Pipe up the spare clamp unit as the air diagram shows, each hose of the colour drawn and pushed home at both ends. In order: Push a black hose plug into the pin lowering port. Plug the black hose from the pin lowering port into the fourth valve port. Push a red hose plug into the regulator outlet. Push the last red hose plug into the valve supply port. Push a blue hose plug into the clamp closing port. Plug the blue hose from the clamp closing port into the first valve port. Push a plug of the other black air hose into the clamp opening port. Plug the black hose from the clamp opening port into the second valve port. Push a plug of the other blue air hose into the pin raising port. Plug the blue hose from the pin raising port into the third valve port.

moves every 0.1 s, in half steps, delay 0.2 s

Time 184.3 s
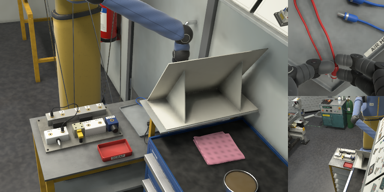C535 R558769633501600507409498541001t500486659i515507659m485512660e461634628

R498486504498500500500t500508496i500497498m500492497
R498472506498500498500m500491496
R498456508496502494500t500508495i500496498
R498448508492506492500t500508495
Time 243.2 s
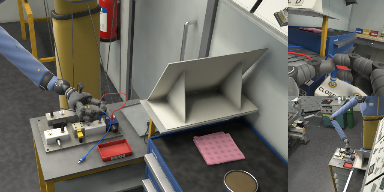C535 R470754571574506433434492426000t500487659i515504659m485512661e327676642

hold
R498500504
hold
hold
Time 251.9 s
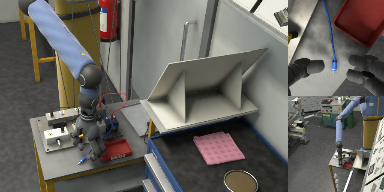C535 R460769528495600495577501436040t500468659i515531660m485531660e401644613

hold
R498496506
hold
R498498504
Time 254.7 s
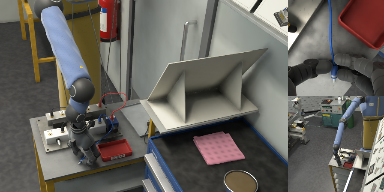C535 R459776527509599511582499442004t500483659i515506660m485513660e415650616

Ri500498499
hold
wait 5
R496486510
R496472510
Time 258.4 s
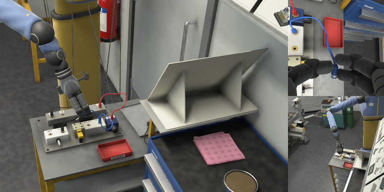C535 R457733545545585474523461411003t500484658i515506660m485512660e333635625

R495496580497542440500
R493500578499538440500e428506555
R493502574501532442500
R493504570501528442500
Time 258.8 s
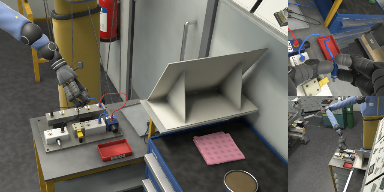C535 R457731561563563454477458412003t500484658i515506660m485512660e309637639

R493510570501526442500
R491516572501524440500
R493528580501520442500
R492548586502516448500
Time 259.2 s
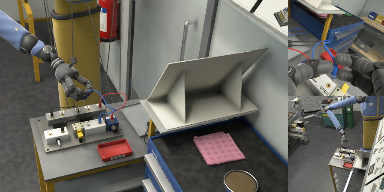C535 R456731575572537441446476419003t500484658i515506660m485512660e302641646

R493564580500512460500e536598504
R495576566499508474500
R498574548497504486500
R497566532
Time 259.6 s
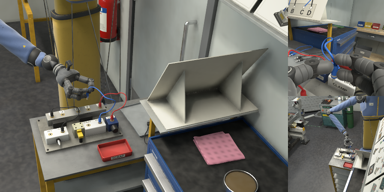C535 R455741591574515435434498424003t500484658i515506660m485512660e305657648

R499546520
R501528512498502500500
hold
R500502504
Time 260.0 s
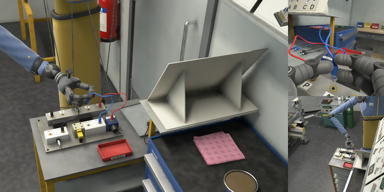C535 R455753597574512434434499425003t500484658i515506660m485512660e310669649

hold
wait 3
R500496500
R502498498
hold
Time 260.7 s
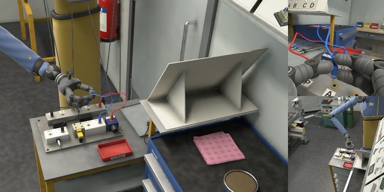C535 R455755597574512434433499426003t500484658i515506660m485512660e311671650

hold
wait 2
R496502506
R494506506
R496510504498500500500
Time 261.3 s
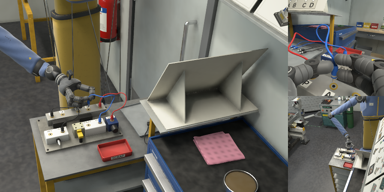C535 R455755596574512434433499426003t500484658i515506660m485512660e312671650

R502510500
R504510500
R504508500e510502494
R502506502e506500494
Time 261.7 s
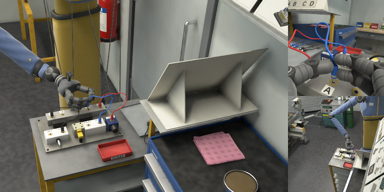C535 R454757596574511434433499426003t500484658i515506660m485512660e312673650

R500502504
Rt500503499m500497499
Rt500504499
Ri500497498
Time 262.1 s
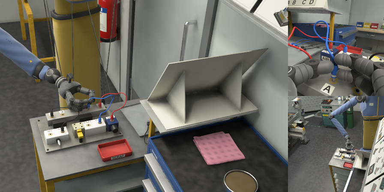C535 R455759596574511434433498426002t500484658i515506660m485512660e313674649

Rt500505498m500496498
Ri500496498m500495498
Rt500506498
Rt500506497i500495497m500494497
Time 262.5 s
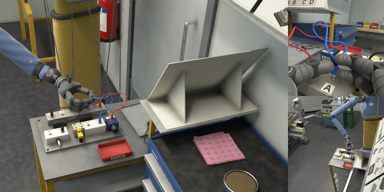C535 R455759596574511433433498426001t500485658i515506660m485512660e313674649

hold
Rt500507496i500495497m500493497
Ri500494497m500492497
R500502502t500508496
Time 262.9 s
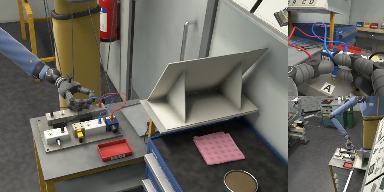C535 R455759596574511433433499426001t500485658i515505660m485512660e313674649

R500510502
R500518504t500509495i500494496m500491496
R498522504
R498520504t500510494i500493496m500490495
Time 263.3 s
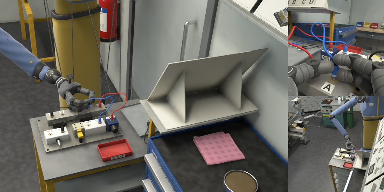C535 R455760596574511433433499426000t500485659i515504660m485512661e314674649

R500516502
R502512502
R502500502t500512493i500493495m500489494
R500494502
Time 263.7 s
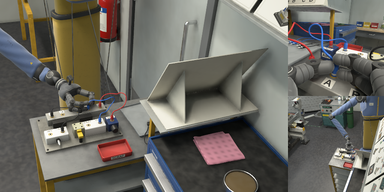C535 R455762596574511433433498426000t500485658i515503660m485512660e315676650

R500494502
Rt500513493i500492495m500488494
hold
Rt500514492i500491494m500487493
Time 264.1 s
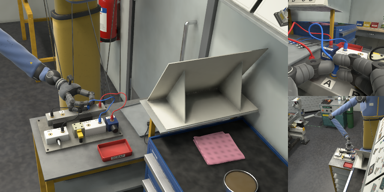C535 R455762596574512433433498426000t500485659i515503659m485512661e314675650

hold
Rt500514491m500486493
Rt500509494i500498497m500492495
Rt500499498i500510500m500502498
Rt500493500i500516501m500508499
Rt500492501i500516501m500509500
Rt500492502m500508501
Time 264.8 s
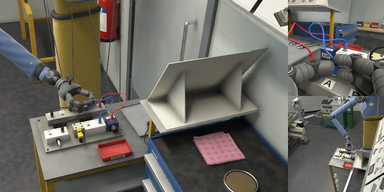C535 R455762596574511433433498426001t500485658i515506659m485512660e314676650

Rt500497500i500504500m500503500
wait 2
Rt500501500
hold
R502494504496498502500
R502490504492498506500
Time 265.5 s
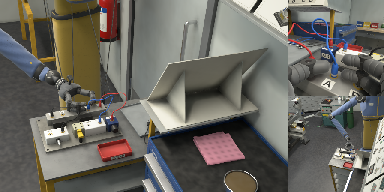C535 R455762596574511433433498426020t500478658i515521660m485521660e314675650

R500488504490500506500
R500488504490500506500
hold
hold
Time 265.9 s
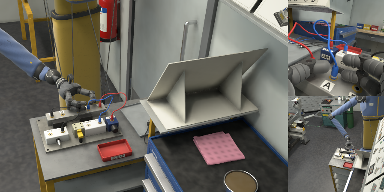C535 R455760597574511433434492425020t500478659i515521660m485521660e314675650

Ri500499500
Rt500505500i500495500m500495500
hold
Ri500495500
Rt500503500i500495500m500495500
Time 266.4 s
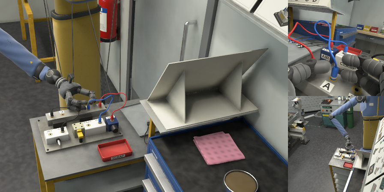C535 R455760597574510433434490425015t500480659i515518660m485519660e314675650

Rt500503500i500495500m500495500
Rt500503500i500495500m500495500
Rt500504500i500495500m500495500
Rt500504500i500495500m500501500
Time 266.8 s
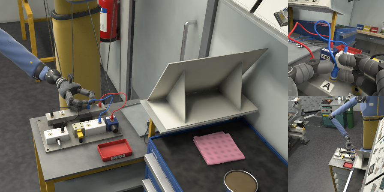C535 R455760597574510433434490425005t500485659i515513660m485513660e314675650

Rt500503497i500498498m500497498
Rt500509493i500494495m500492495
Rt500512490i500492493m500488493
R500496502t500510493i500495497m500490495
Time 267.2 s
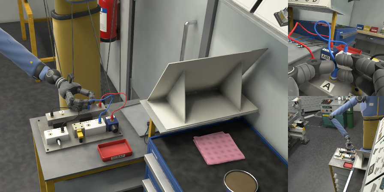C535 R455760597574510433434490425001t500486659i515508659m485512660e314675650

Rt500511493i500496499m500489495
Rt500512493i500496499m500488495
hold
Ri500495498
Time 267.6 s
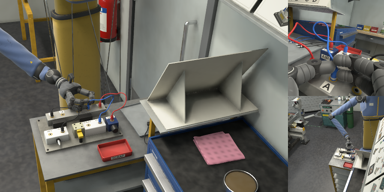C535 R455760596574510433434490425000t500487658i515504656m485512659e314675650

Rt500513492m500487494
hold
hold
Rt500514490i500493497m500486493
R500504504t500515490m500485493
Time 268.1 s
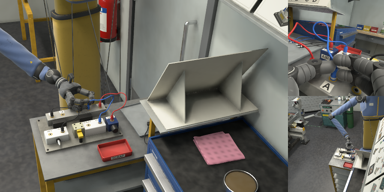C535 R455760596574510433434490425000t500488659i515504657m485512660e314675650

R500510504i500493496
R500510504t500516489i500492496m500484492
Rt500518487i500491494m500483491
R500504504
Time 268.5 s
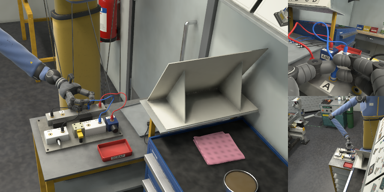C535 R455760596574510433434490425000t500488659i515503658m485511660e314675650

R500502504
R500500504
hold
hold
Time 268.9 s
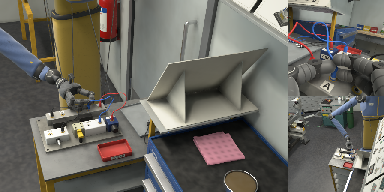C535 R455760596574510433434490425000t500488660i515503658m485511661e314675650

Rt500515489i500493496m500485492
Rt500504495i500504499m500496496
Rt500492498i500516502m500508499
Rt500487501i500520503m500512500
Rt500486502m500513501
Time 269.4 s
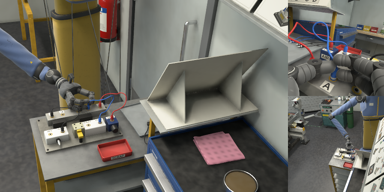C535 R455760596574510433434490425000t500488659i515505657m485512660e314675650

Rt500492501i500508501m500508501
Rt500498499m500502500
hold
hold
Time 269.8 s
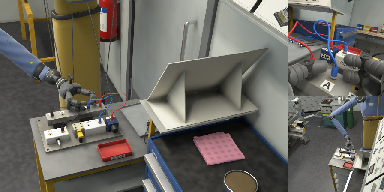C535 R455760597574510433434490425026t500474659i515523660m485524660e314675650

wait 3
R496496506
R492492510
R485484515t500493500i500507500m500507500
R481474521e484476501
R479462523i500506500
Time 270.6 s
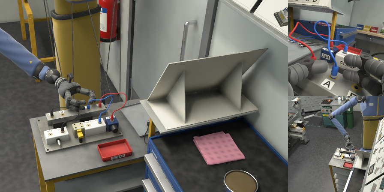C535 R454760598574511433434490425026t500475659i515523660m485524660e313675650

R485448519
R493440512498498502500
R506436504494498506500
R516430497489496519500
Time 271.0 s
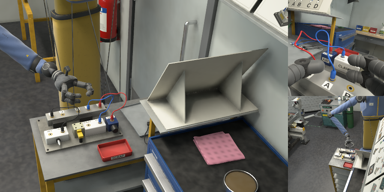C535 R450751601574511433434490425039t500468658i515530660m485530660e309669651

R524416499479492533500
R522414499472488545500
R522424499466486556500
R522438501465482562500e480428495
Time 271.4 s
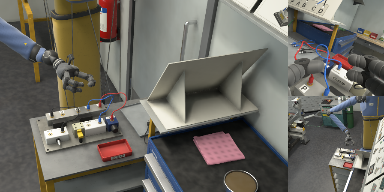C535 R453736601574516434440471425040t500468659i515530660m485530660e304658650

R526452503465478564500e486436493
R530462501465474564500
R536472502465472562500
R538476504467470562500
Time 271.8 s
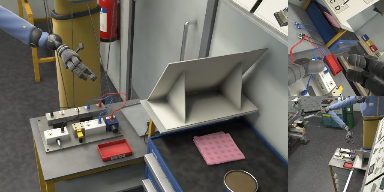C535 R458725600571532437472431433040t500468659i515530660m485531660e300645649

R542484506467466560500
R542490506469464559500
R544494506469462559500
R544496506470460557500e546492462
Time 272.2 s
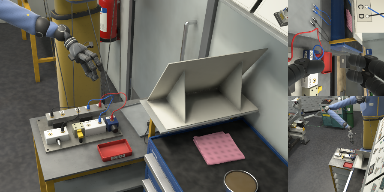C535 R466722601567547442520414453040t500468659i515530660m485531660e302641646

R544498506472456555500e554488458
R544498506474454553500
R544500506474452553500
R544500506474450553500
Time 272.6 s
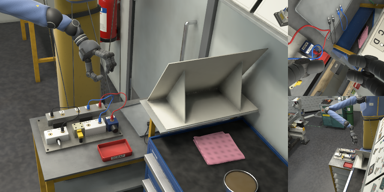C535 R475722601561561449564424485040t500468659i515530660m485531660e312640638

R546498506476450551500
R546498504478448551500
R546498506480444549500e592480452
R546500506482442547500e594476456
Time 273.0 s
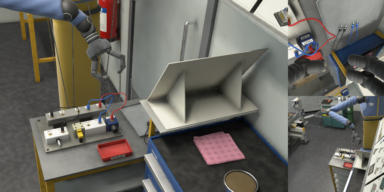C535 R484723602553573457585454525040t500468659i515530660m485531660e327640628

R544500506484442545500e592476460
R546500506486440543500
R546500506486436541500
R546500506488436539500
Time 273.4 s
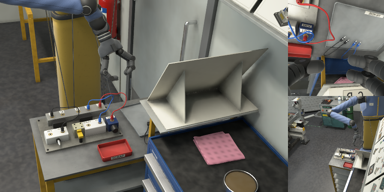C535 R493723602543584467575487565040t500468659i515530660m485531660e347635619

R546502506490434536500
R544508506493434534500e591476480
R542514506495432532500e593474484
R538518504495430530500
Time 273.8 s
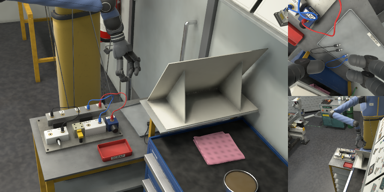C535 R503724603532592478536510593040t500468659i515530660m485531660e366631613

R530524505497430528500
R524530505499430526500
R518536505501428524500
R514544505505428522500
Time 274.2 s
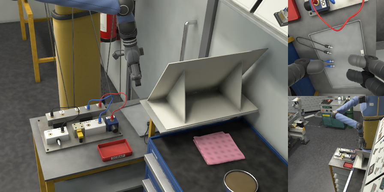C535 R509729603520597489483514598040t500468659i515530660m485531660e384627610

R512552503507428520500
R510566504507434516500e574510505
R512584503507442512500
R516598499506458508500
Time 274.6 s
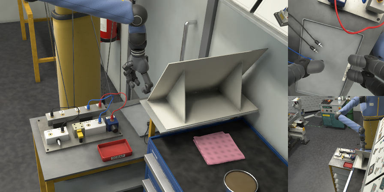C535 R512740604507600501435504576040t500468659i515530660m485531660e400627610

R520608489504476504500
R525598471500490502500
R530574451
R533542438498500498500
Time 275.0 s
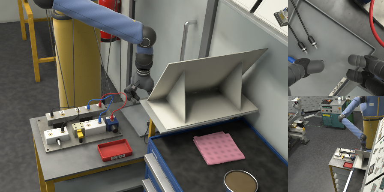C535 R516762602500600507417496555040t500468659i515530660m485531660e414635613

R529520437
R524502447
R517496465
R507496482
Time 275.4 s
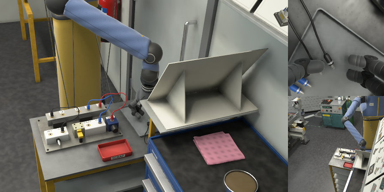C535 R522771589500600508416496554040t500468659i515530660m485531660e426642616

hold
hold
hold
R502510504498502500500t500507500i500495500m500495500
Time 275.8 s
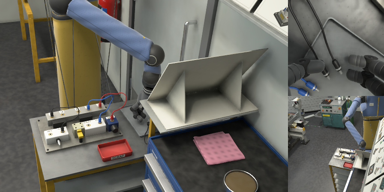C535 R523771585501600507416497555040t500468659i515530660m485531660e430642617

R502522508498502502500
R500528508i500495500m500495500
R500524504i500495500m500495500
R498516502t500501500i500496500m500495500
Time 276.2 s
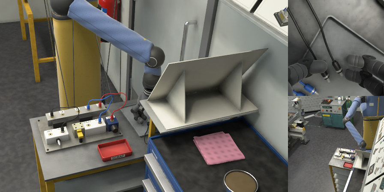C535 R524774586500600506417497555030t500474659i515527660m485527660e431643618

Rt500502500i500497500
Rt500499500i500499500m500499500
Rt500503499i500496499m500496499
Rt500508496i500492497m500493497
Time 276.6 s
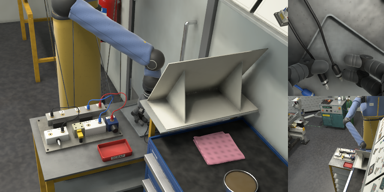C535 R524777586500600506417497555024t500475658i515523660m485522660e432645618

Rt500512495i500490496m500490496
Rt500511495i500491496m500491496
Rt500508498i500493498m500493498
Rt500506499m500494499
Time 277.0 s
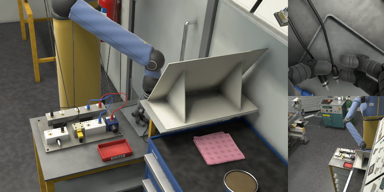C535 R524777586500600506417497555009t500483655i515515657m485515657e432646618

Rt500506498i500496500m500494499
R500496504t500507497i500495499m500493498
Rt500508496i500495499m500492497
Rt500509496i500495499m500491497
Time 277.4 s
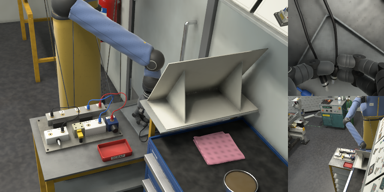C535 R523777586500600506417497555003t500485656i515510656m485512658e432646618

R500496504i500495499
R498482506t500509496m500490497
R496468508t500510495i500495498
R491468520i500495498m500489496
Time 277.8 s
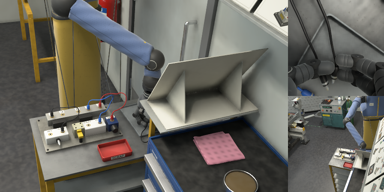C535 R523777586500600506417497556001t500486657i515507657m485512659e432645618

R486480537
R484488545
R486490541t500511494i500495497m500488495e480496497
R491494526e494498498
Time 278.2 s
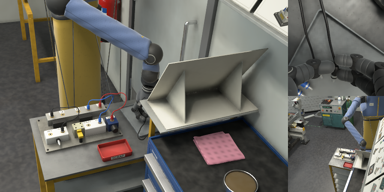C535 R521772591500600506417497555001t500486658i515506658m485512660e427643616

hold
hold
hold
hold
